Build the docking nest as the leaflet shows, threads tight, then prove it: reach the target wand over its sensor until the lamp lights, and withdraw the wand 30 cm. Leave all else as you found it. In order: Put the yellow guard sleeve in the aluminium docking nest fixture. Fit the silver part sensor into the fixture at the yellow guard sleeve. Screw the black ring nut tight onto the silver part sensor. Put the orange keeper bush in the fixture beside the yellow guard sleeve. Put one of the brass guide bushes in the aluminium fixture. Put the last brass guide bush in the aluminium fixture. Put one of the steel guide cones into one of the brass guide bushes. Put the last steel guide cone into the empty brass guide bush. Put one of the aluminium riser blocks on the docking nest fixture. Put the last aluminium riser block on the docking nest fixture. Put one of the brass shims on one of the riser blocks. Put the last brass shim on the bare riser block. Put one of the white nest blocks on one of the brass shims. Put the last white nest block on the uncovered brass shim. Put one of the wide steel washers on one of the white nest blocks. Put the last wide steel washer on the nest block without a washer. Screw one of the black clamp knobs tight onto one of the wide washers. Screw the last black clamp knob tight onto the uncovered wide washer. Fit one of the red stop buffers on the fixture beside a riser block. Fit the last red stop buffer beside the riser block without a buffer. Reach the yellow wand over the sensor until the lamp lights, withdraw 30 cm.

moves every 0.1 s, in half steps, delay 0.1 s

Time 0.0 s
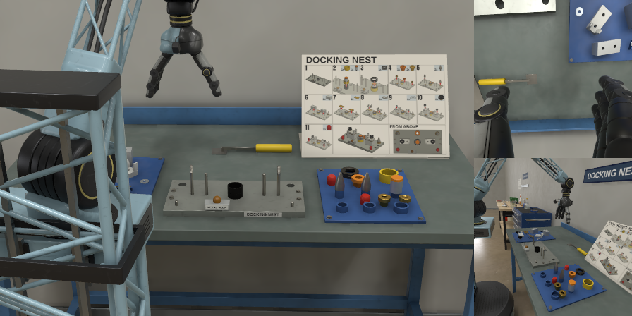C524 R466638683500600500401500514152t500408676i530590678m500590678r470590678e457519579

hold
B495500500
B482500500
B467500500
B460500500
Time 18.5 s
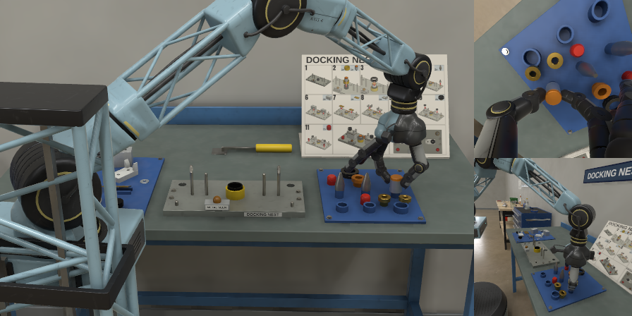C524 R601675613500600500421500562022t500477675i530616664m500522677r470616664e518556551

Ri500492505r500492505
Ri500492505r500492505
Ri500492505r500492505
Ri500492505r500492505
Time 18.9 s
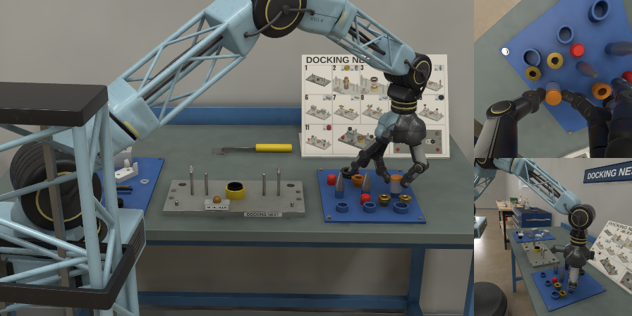C524 R601675613500600500421500562022t500477675i530606671m500522677r470606671e518556551

R500496500
R500480500
R497458500
R482430500
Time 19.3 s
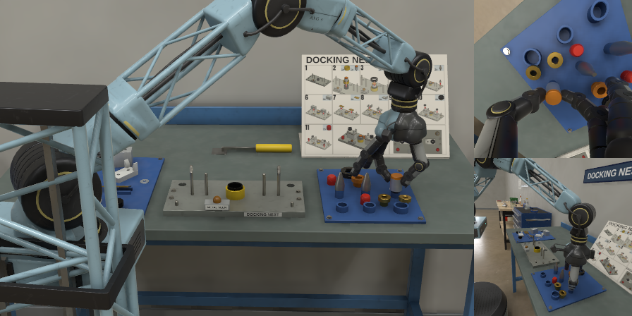C524 R601673613500600500421500562022t500477675i530600675m500522677r470600675e517555551

R462414501500502500500
R433416500
R409430500
R394448499
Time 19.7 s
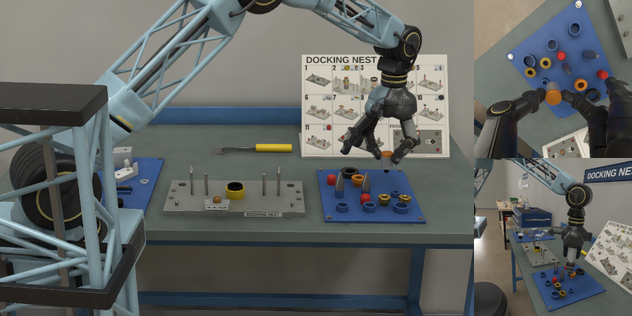C524 R589656613500600500422500562022t500477675i530599675m500522677r470599675e506540547

R388458499
R384470498500500503500
R381476498
R379484497
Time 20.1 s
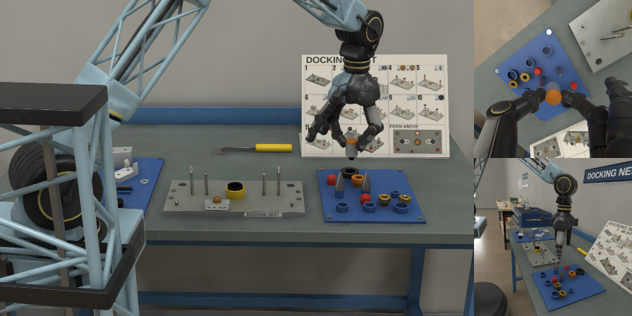C524 R569650612500600501422500562022t500477675i530599675m500522677r470599675e495529544

R380488500500498503500
R380496500
R381500498500500503500
R380506500500500503500
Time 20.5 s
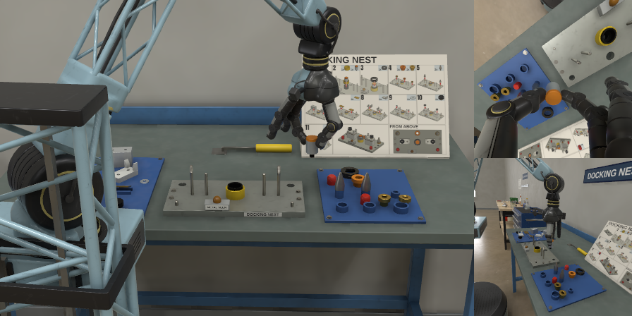C524 R542649612500600501422499562022t500477675i530599675m500522677r470599675e477516540

R381510498
R381516498500500503500
R384524498
R389534498500500503500
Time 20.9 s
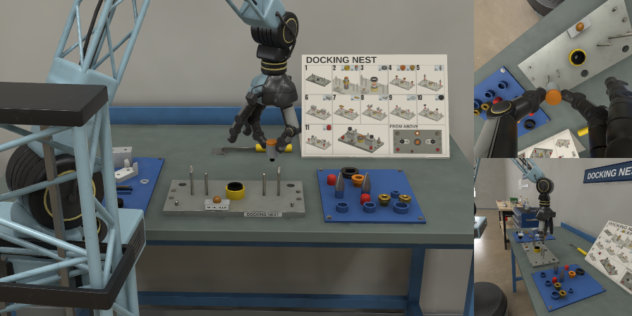C524 R521651612499600502422498562022t500477675i530599675m500522677r470599675e468512538

R399546499
R426556499500500503500
R452560500
R479556500
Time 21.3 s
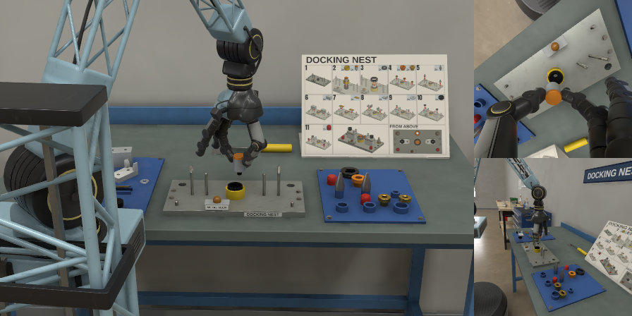C524 R503661611498600502422498562022t500477675i530599675m500522677r470599675e463510539

R493546499
R500526500
hold
hold
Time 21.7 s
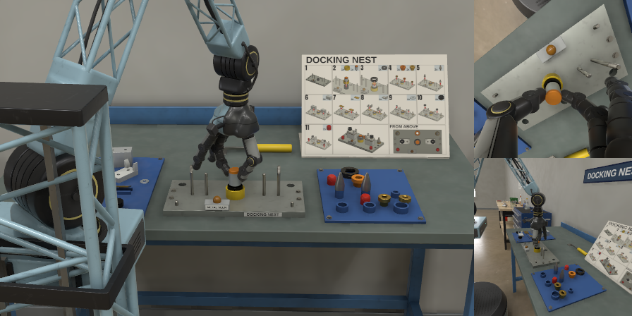C524 R502669612498600502422497562022t500477675i530599675m500522677r470599675e466513544

hold
hold
hold
R501502499503500500500
R501506499503502500500
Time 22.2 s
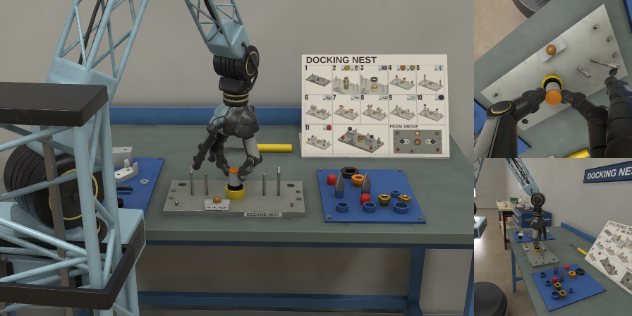C524 R502669612498600502422497562022t500477675i530599675m500522677r470599675e466513544

R500510497
R500510500
R500510500
R500510500
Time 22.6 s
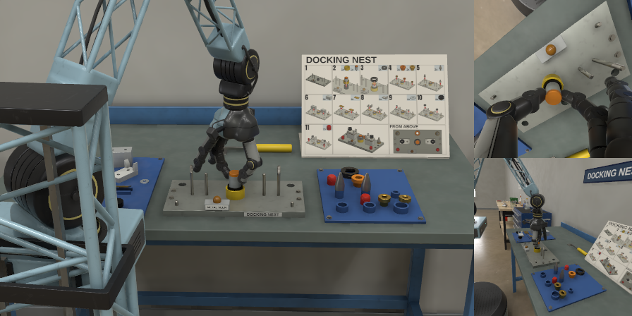C524 R502671611498600503422496563022t500477675i530599675m500522677r470599675e467514544

R500512500
R500512500
R500510500
R500510500
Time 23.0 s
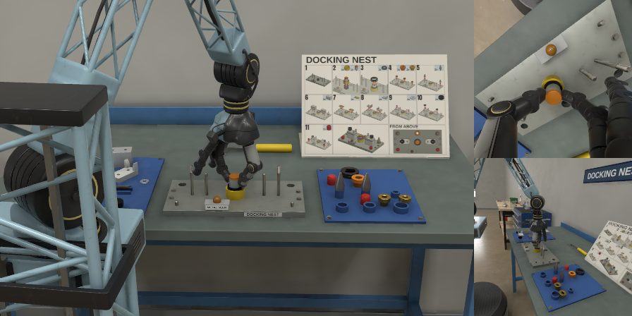C524 R502673611498600503422496563022t500477675i530599675m500522677r470599675e468515545

R500512500
R500516500
R500520500t500527488m500456476
R500522500t500528487m500457477
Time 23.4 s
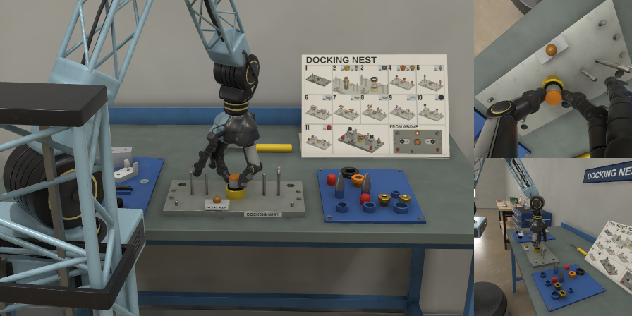C524 R502674611498600503422496563022t500477674i530599675m500523677r470599675e469515546

R500516500
R500512500
R499506501
R499502501
R500498500
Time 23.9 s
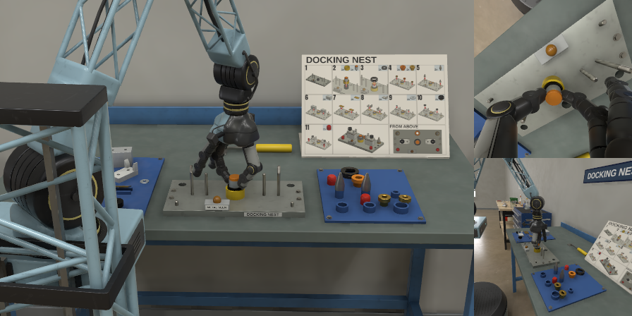C524 R502674611498600503422496563022t500477674i530599675m500523677r470599675e469515546

R500494500
hold
hold
R500498500
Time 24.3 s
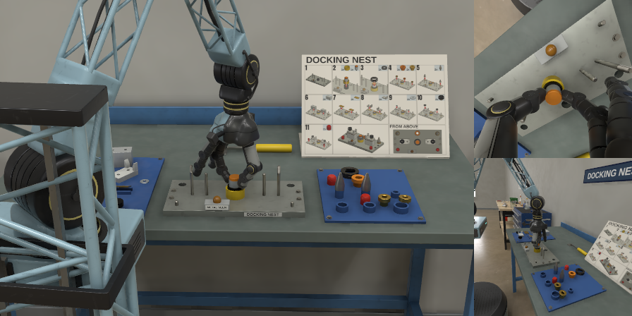C524 R502674611498600503422496563022t500477674i530599675m500523677r470599675e468515545

hold
hold
hold
hold
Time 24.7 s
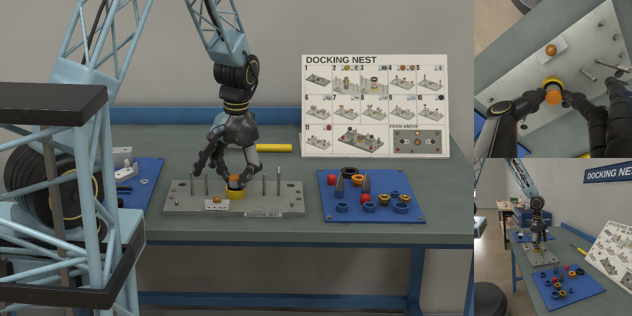C524 R502674611498600503422496563022t500477674i530599675m500523677r470599675e469515546

hold
hold
hold
R500500500t500524490m500463482
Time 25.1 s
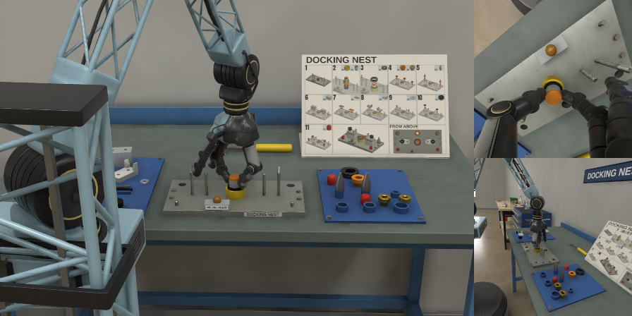C524 R502674611498600503422496563022t500477674i530599675m500523677r470599675e469515546

Rt500510496m500483494
Rt500499500m500499500
Rm500501500
hold
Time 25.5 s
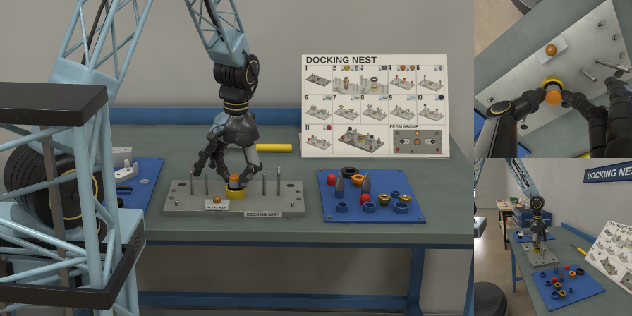C524 R502674611498600503422496563024t500476675i530599675m500523677r470599675e469515546

Rt500500499
Rt500498500m500501500
Rt500493500i500506497m500505500r500506497
Rt500491501i500514491m500507500r500514491
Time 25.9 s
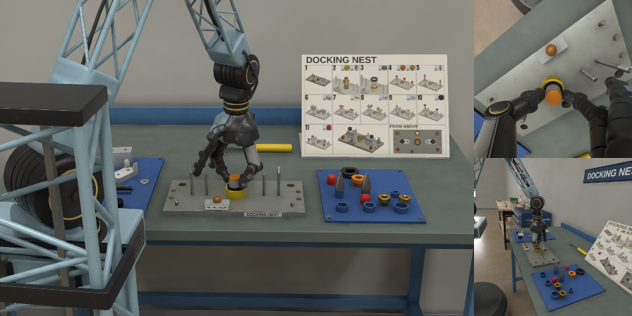C524 R502674611498600503422496563028t500474674i530599675m500525677r470599675e469515546

Rt500493501i500518488r500514491
R500498500i500516489m500503501r500512492
R500482500i500512490r500513490
R500460500i500508493r500510491
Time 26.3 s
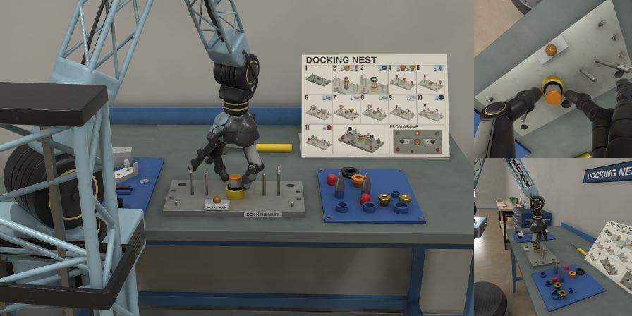C524 R502674611498600503422496563041t500467675i530616664m500532677r470614666e468515546

R500446500r500506495
R499446499i500505496r500505496
R500464500i500505496r500503497
Ri500505496r500504497
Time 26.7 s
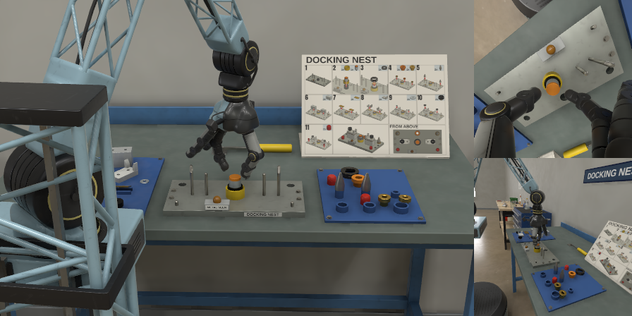C524 R502663611498600503422496563042t500466675i530622660m500532678r470622660e463511540

Ri500502498r500504497
hold
Rr500502498
Rt500498501i500499500m500501500r500499501
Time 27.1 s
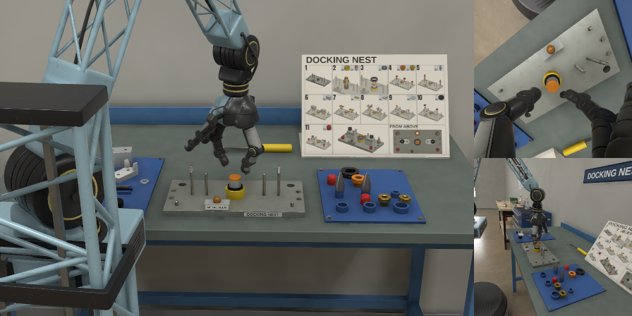C524 R502663611498600503422496563042t500466675i530624657m500532678r470625657e463511540

R500500500t500486505i500493506m500513504r500493506
Rt500466506i500482513m500531504r500483512
Rt500452502i500472518m500550501r500472517
Rt500456498i500473516m500546497r500473515
Rt500471495i500482509m500531495
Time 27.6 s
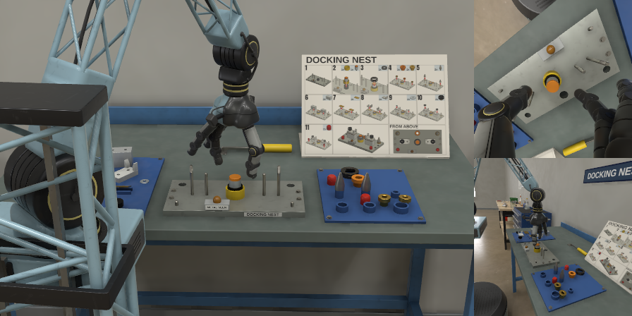C524 R502663611498600503422496563096t500440682i530609669m500560683r470608669e463511540

Rt500483495i500491504
Rt500489496
Rt500493497
R501494501t500499498i500497500m500498499r500496500
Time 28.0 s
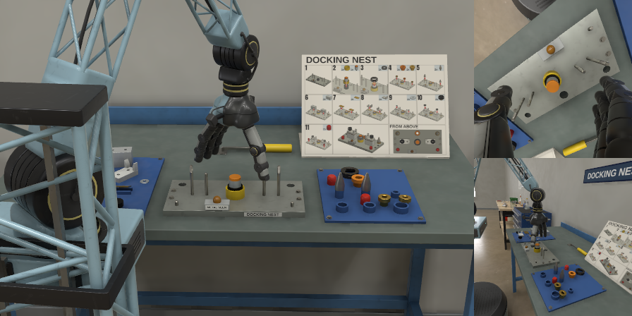C524 R502663611498600503422496563152t500411677i530591678m500590678r470591678e463511540

R509478505t500506500i500493500m500494500r500493500
R526464513t500509500i500491500m500491500r500491500
R557464524t500510500i500490500m500490500r500490500
R583476536499500499500t500510500i500490500m500489500r500490500
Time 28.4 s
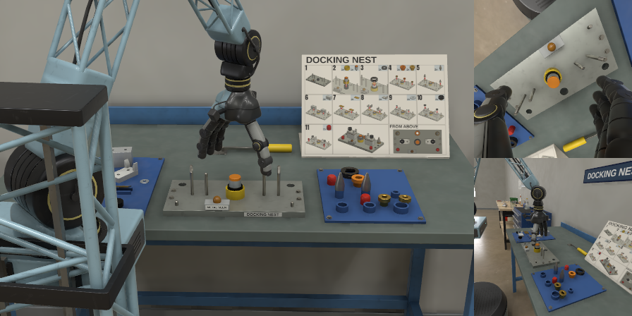C524 R504659612498600503422496563148t500413676i530584678m500584678r470584678e463510539

R599494542t500509500i500489500m500489500r500489500
R603508544t500507500i500489500m500489500r500489500
R603518544499500499500t500506500i500489500m500489500r500489500
R605524545t500506500i500489500m500489500r500489500
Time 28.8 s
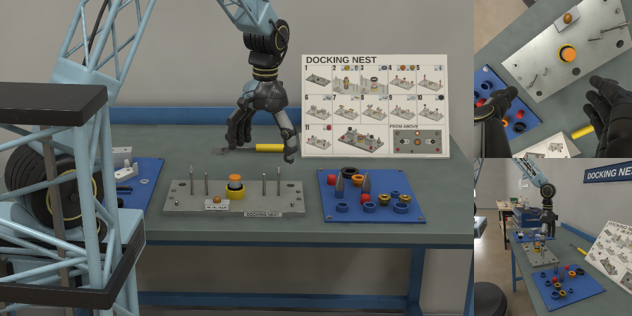C524 R522656620498600502422497563123t500424676i530571678m500571678r470571678e472516544

R602528548500498497500t500507500i500489500m500489500r500489500
R602530545t500508500i500489500m500489500r500488500
R600532544500500497500t500509499i500488500m500489500r500488500
R599534542t500510499i500488500m500489500r500488500
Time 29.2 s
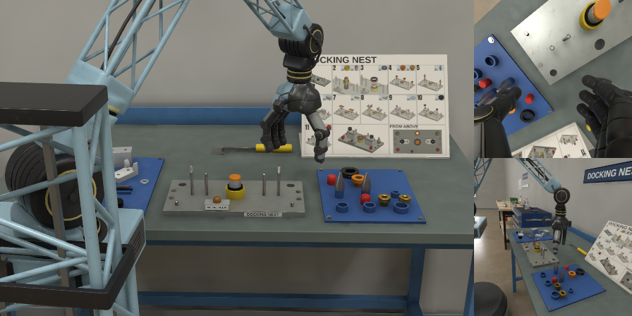C524 R545662631498600501421498562101t500432677i530556678m500556678r470556678e489530555

R600536544500500497500t500510500i500488500m500488500r500489500
R599536542t500510500i500495500m500495500r500495500
R596538543t500511500i500495500m500495500r500495500
R586534539500500497500t500510500m500497500
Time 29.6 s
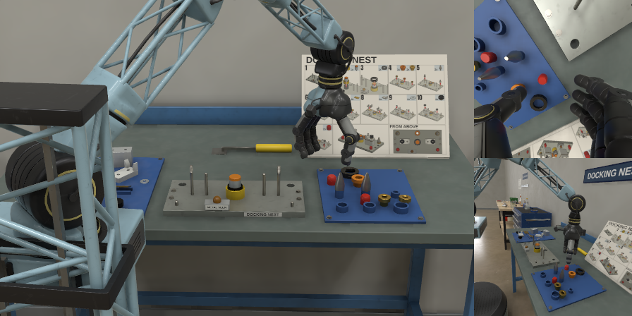C524 R563668638499600500422499562081t500441676i530545678m500545678r470545678e499542562

R567528530t500510500
R544518520t500502500i500498500r500498500
R520508510t500510499i500493499m500493499r500493499
Rt500502500i500499500m500499500r500499500
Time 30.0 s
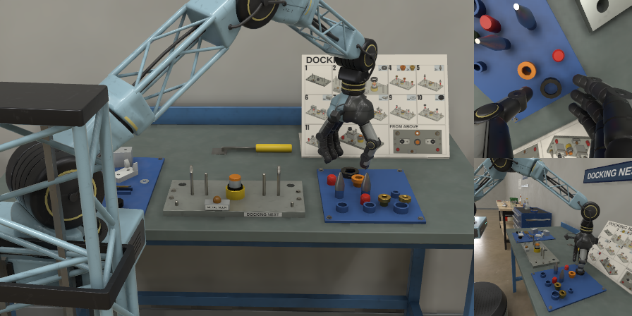C524 R577674644499600499422500562068t500451676i530543678m500543678r470543678e507556568

Rt500501500
Rt500501500r500503500
Ri500499500m500499500r500499500
R499514499t500501500i500499500m500499500r500499500
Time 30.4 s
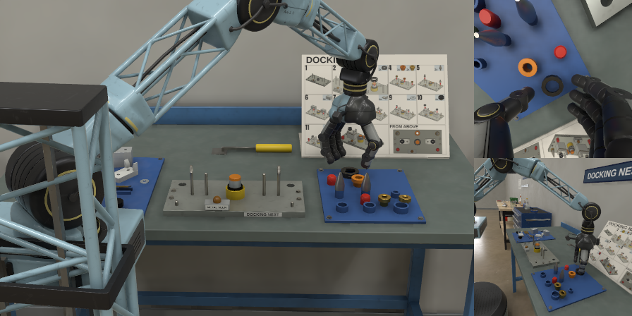C524 R578674645500600500422500562064t500454676i530541678m500541678r470541678e507556568

R499530499t500506499i500496499m500496499r500496499
R500540500t500502500i500499500m500499500r500499500
R500538500501498499500t500504500i500498500m500498500r500498500
R500524500t500500501i500501500m500501500r500501500
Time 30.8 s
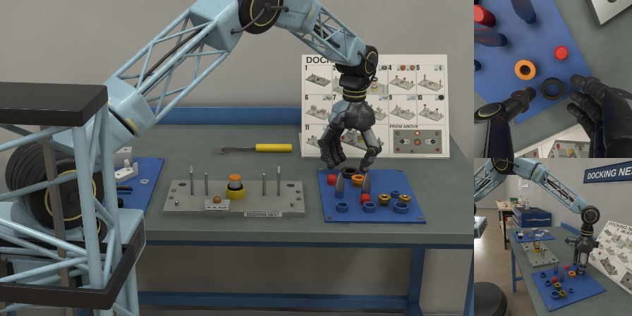C524 R578679645500600500422500562058t500458675i530539678m500539678r470539678e508558569

Ri500501500r500501500
Rt500499500
Rt500501500i500499500m500499500r500499500
Rt500505499i500495500m500495500r500496500
Rt500509500i500492500m500492500r500492500
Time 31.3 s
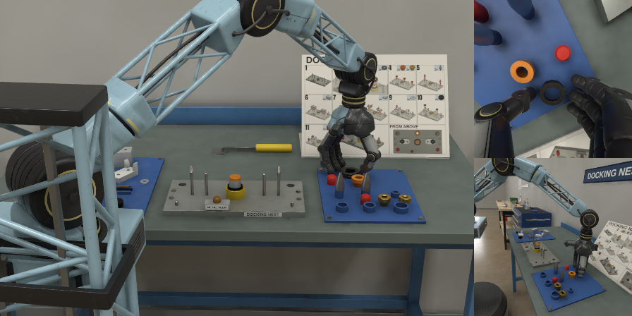C524 R578682645500600500421500561058t500458676i530539678m500539678r470539678e509559569

Rt500511500i500489500m500489500r500489500
Rt500512500i500489500m500488500r500488500
Rt500499500i500488500m500501500r500489500
Ri500489500m500501499r500489500
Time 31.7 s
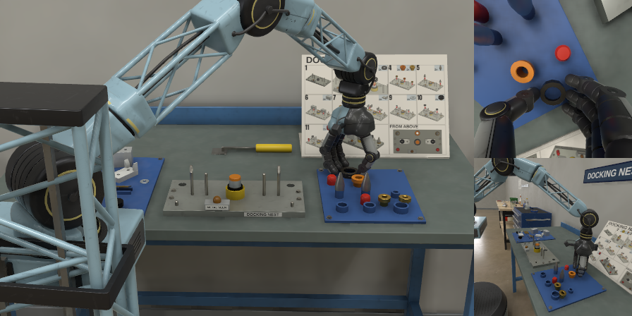C524 R578682645500600500421500561045t500465677i530526678m500533679r470526678e509559569

Rt500509497i500500499m500494498r500500499
Rt500519495i500499498m500489498r500498498
Rt500527492i500496497m500484497r500496497
Rt500523493m500483496
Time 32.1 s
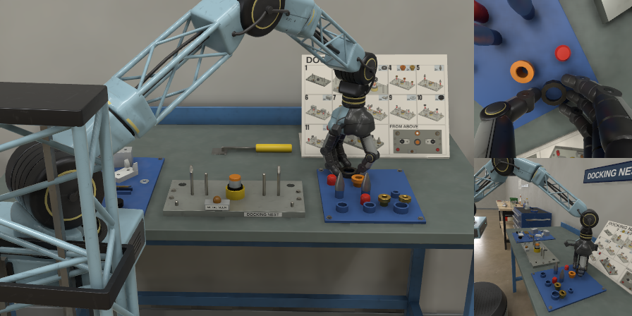C524 R578682645500600500421500561043t500470675i530521676m500536679r470521676e509559569

Ri500494498m500478494r500494498
Rt500520493i500495499m500474493r500495499
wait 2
R500482500
R496460499
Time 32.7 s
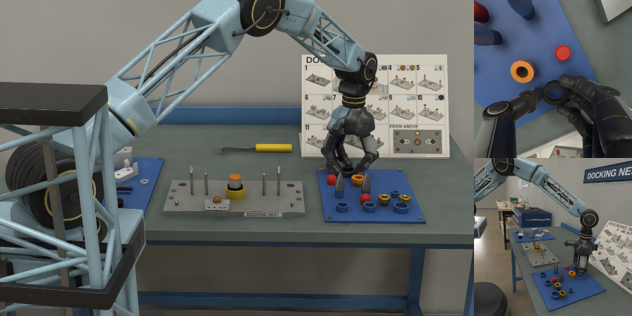C524 R578682645500600500421500561042t500472675i530519676m500537679r470518676e509559569

R480432490500494500500
R456418480500488500500
R432422469500482500500
R410438463499476501500
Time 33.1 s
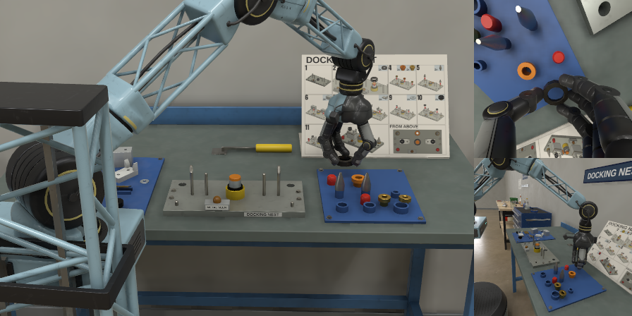C524 R574671643501600501419500558042t500472675i530519676m500537679r470518676e505551565

R400458456497472500500
R398470455497470500500
R394480454499470501500
R392488452499470501500
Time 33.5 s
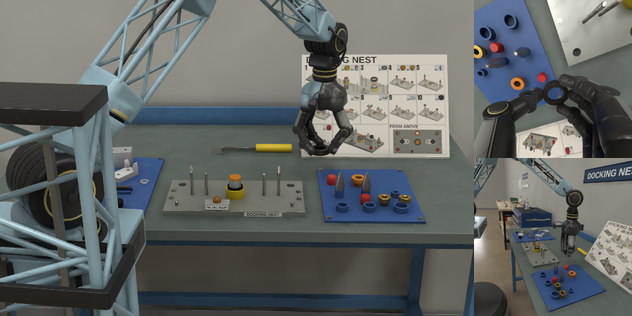C524 R552661634501600500408501540042t500472675i530519676m500537679r470518676e491531554

R392494452499470501500
R392496452499470501500
R391500454500470503500
R392504452499472501500
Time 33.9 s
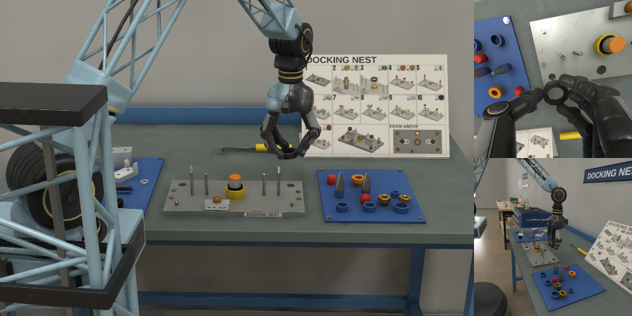C524 R534660625502600500403501523042t500472675i530519676m500537679r470518676e482522547

R397508456499472501500
R406510459499474501500
R420512464499478501500
R435514471499482501500t500519494m500473493
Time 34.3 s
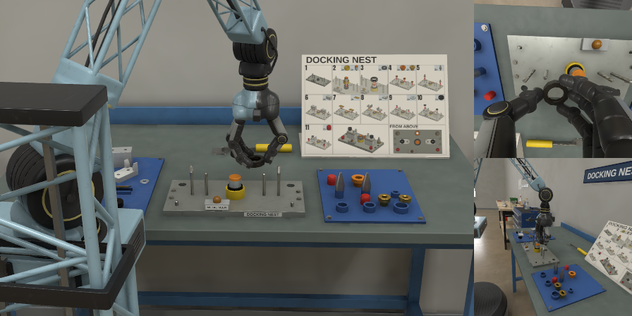C524 R513662616501600500400501503042t500472675i530519676m500537679r470518676e473515541

R455518481499488501500
R475520489499492501500
R491512495
R497504500500500503500
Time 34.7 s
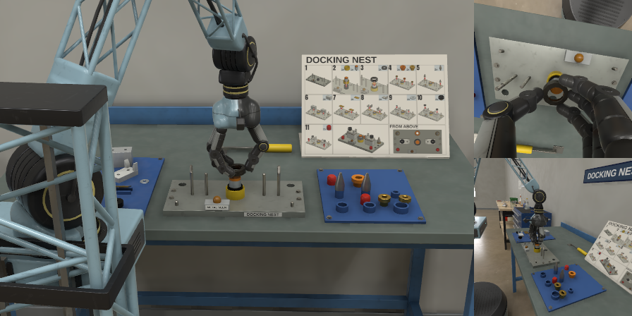C524 R503665612501600500400501494042t500471675i530518676m500537679r470518675e469513539

hold
hold
R500500500
hold
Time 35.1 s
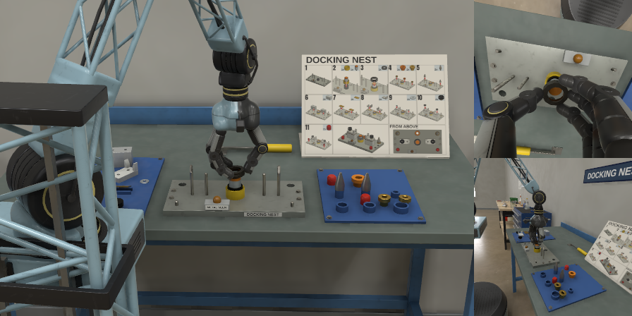C524 R503666612500600500400500493042t500471675i530518676m500537679r470518675e470513539

hold
R501500499501500501500
R501500499503500505500
R503504500
R503506500502500504500
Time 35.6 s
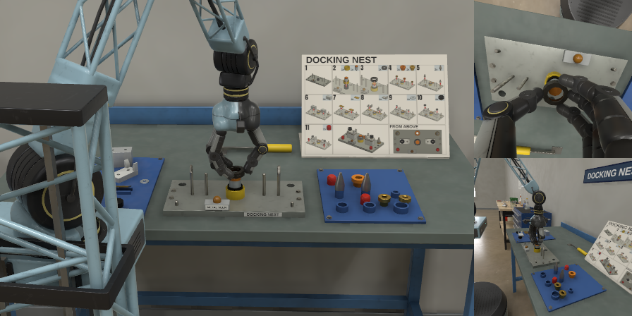C524 R503666612499600501400499494042t500471675i530518676m500537679r470518675e471513539

R499510501
R499510499
R499510499
R500510500
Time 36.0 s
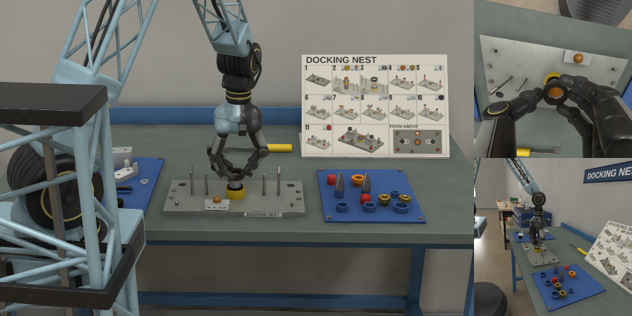C524 R503668612497600502400497494042t500471675i530518676m500537679r470518675e473514539

R500510500
R500510500
R500510500
R500510500
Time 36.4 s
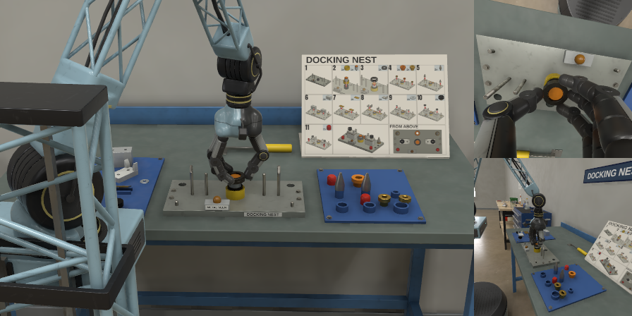C524 R503670612497600502400497494042t500471675i530518676m500537679r470518675e474515540

R500510500
R500508500
R500508500
R500510500
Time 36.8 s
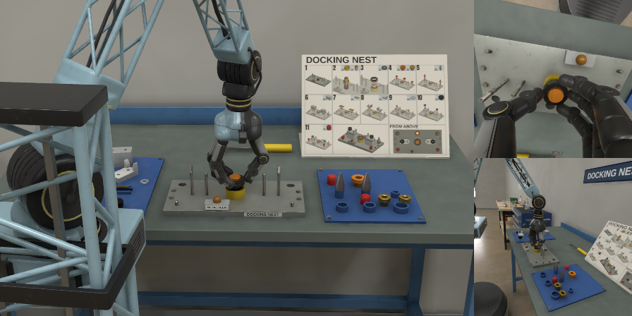C524 R503672612497600502400497494042t500471675i530518676m500537679r470518675e475516541

R500508500
R500504500
Rt500519494m500473492r500499500
hold
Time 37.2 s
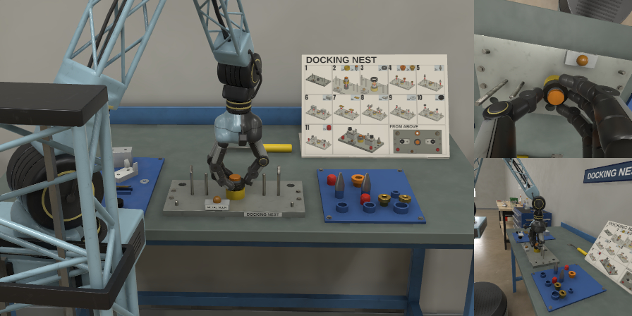C524 R503674612497600502400497494042t500471675i530518676m500537679r470518675e476516542

hold
R499500499501540499500
R500502497500580497500
R498502496499602499500
R498502496500604500500
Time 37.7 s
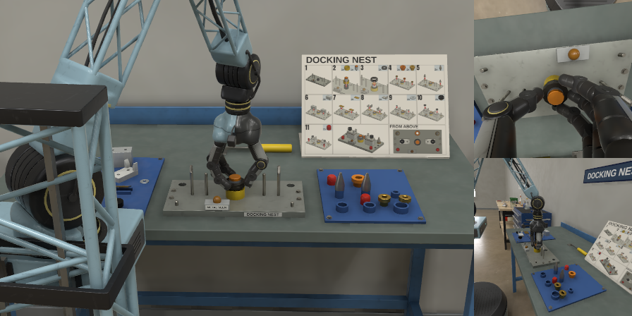C524 R503674611498600503404498528042t500471675i530518676m500536679r470518676e473516543

R498502496500604500500
R497500497499604499500
R497502497497602500500
R496502499499600499500
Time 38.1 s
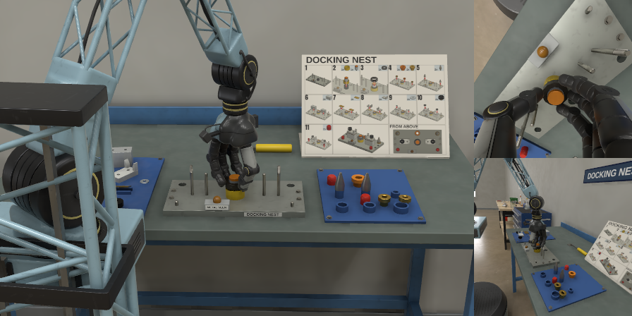C524 R502674611500600503447497585042t500471676i530518676m500536679r470518676e465514547

R496502499499598499500
R496502499499598499500
R497502500500598500500
R497502500500598500500
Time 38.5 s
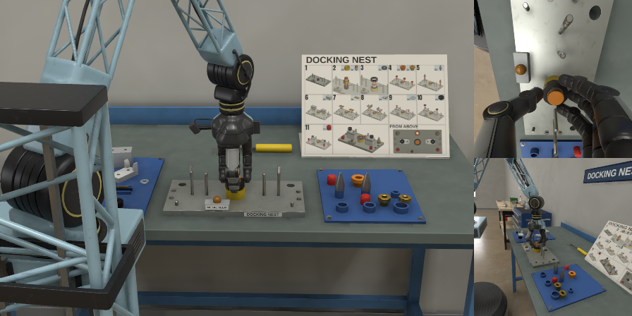C524 R501674611502600502513497599042t500471676i530518676m500536679r470518676e457514552

R497502500500598500500
R499502501497600500500
R497502503497602500500
R497502503499602499500
